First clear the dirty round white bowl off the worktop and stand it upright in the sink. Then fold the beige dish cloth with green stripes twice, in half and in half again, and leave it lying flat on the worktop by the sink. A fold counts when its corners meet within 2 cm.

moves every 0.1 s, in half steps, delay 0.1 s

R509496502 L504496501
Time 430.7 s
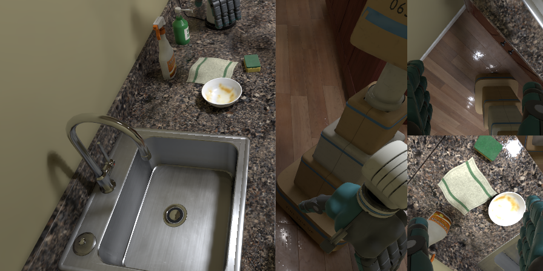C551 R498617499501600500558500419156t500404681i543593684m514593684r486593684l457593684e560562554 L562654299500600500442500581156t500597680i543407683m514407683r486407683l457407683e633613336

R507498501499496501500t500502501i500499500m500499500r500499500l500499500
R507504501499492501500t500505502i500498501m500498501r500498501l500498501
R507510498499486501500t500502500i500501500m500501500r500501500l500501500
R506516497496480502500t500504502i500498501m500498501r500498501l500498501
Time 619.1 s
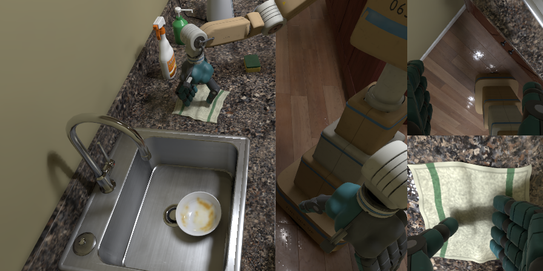C551 R480687456499600500406498534056t500458680i543539684m514539684r486539684l457539684e553629498 L563654299500600500442500581156t500597680i543407683m514407683r486407683l457407683e633614337

R503500500
R503500500
R503500500
R503502500
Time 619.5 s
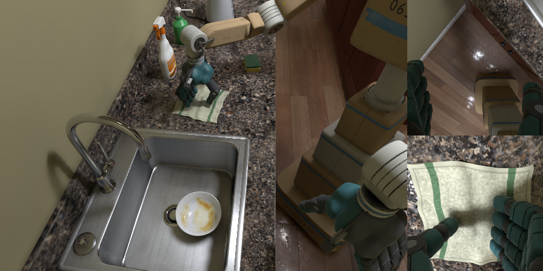C551 R480688457499600500406498534056t500458680i543539684m514539684r486539684l457539684e554629498 L563654299500600500442500581156t500597680i543407683m514407683r486407683l457407683e633614337

hold
R503502500
R503496500
hold
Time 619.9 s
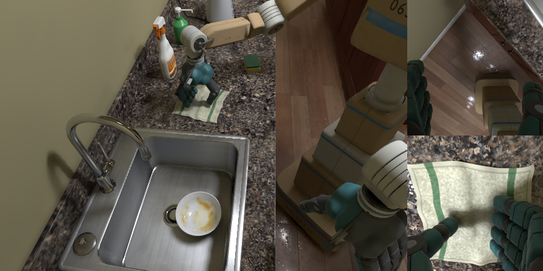C551 R480688457499600500406499533056t500457680i543539684m514539684r486539684l457539684e553629497 L563654299500600500442500581156t500597680i543407683m514407683r486407683l457407683e633614337

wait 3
Rt500500501
hold
R504500498
hold
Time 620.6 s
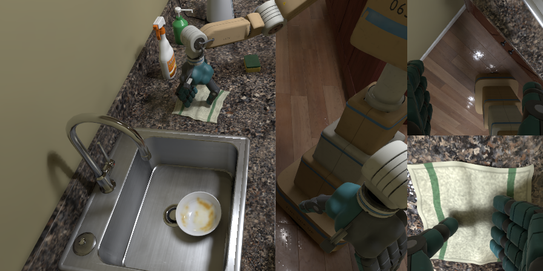C551 R480688456499600500406499534056t500458681i543539684m514539684r486539684l457539684e554629498 L563654299500600500442500581156t500597680i543407683m514407683r486407683l457407683e633614337

hold
R506500500t500502500i500499500m500499500r500499500l500499500
R507500498t500505499i500498500m500498500r500498500l500498500
R510502498t500508498i500496499m500496499r500496499l500496499
R511500497t500512497i500495499m500495499r500495499l500495499
R513500498501500501500t500515497i500493499m500493499r500493499l500493499
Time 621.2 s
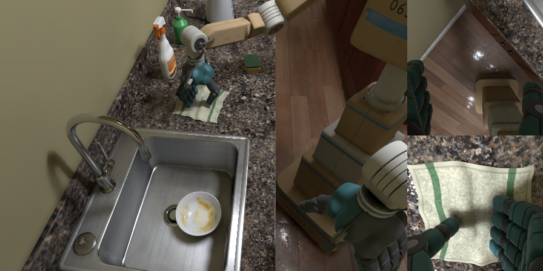C551 R481688456499600500406499534049t500462680i543537683m514537683r486537683l457537683e554630498 L563654299500600500442500581156t500597680i543407683m514407683r486407683l457407683e633614337

R511500500t500513497i500494499m500494499r500494499l500494499
R510500498t500512497i500493499m500493499r500493499l500493499
R511500497t500507499
R514498497i500495500m500495500r500495500l500495500
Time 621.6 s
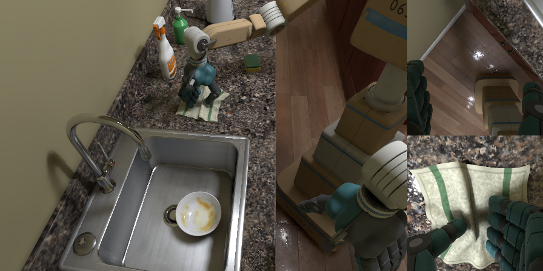C551 R482689456498600501406498533029t500475677i543530682m514530682r486530682l457530682e555631498 L563654299500600500442500581156t500597680i543407683m514407683r486407683l457407683e633614337

R513500498t500501501
R513500498t500501501i500497500m500497500r500497500l500497500
R513500498t500500501
R513502498t500502500i500497500m500497500r500497500l500497500
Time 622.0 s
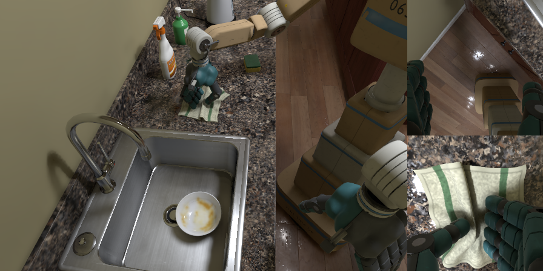C551 R484689455498600501406498533023t500478677i543526682m514526682r486526682l457526682e556632498 L563654299500600500442500581156t500597680i543407683m514407683r486407683l457407683e633614337

R514500497
R514500497t500505499i500496500m500496500r500496500l500496500
R514502497t500505499
R513502498t500507499i500496500m500496500r500496500l500496500
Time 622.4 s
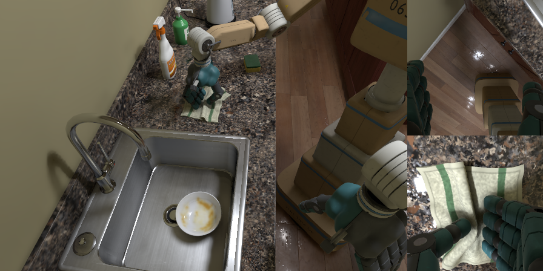C551 R486689454498600501406497533017t500481677i543523682m514523682r486523682l457523682e557633498 L563654299500600500442500581156t500597680i543407683m514407683r486407683l457407683e633614337

R513500498i500496500m500496500r500496500l500496500
Rt500503500
R507502498t500500501
Rt500498502
